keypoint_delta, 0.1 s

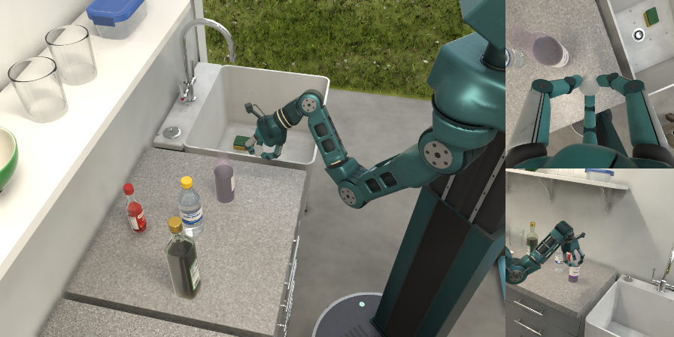R 12 942 1027, -32 91 27, 88 18 44, 25, tips 0 -21 151, 18 11 151, -17 10 151. Camera 1120, -1 71 71, 100 1 0

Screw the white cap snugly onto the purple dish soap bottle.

R476468516517505501487496495t500524487i470483479m529483479
